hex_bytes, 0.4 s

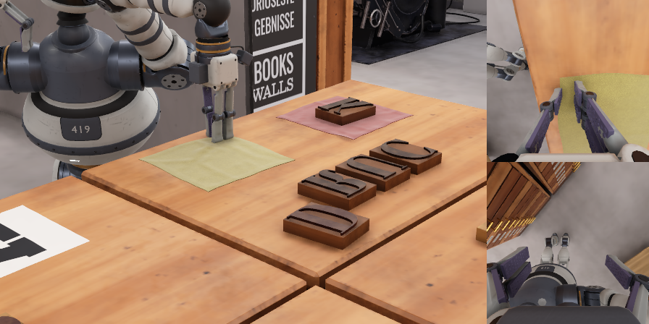R -501 379 1573, 0 100 0, -100 0 -1, 120. L -61 509 1446, 1 100 -1, 64 -1 -76, 22. Camera 529, -1 37 93, 100 2 0

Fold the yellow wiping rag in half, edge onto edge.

80080080080080080000080B80C80780480C805F35
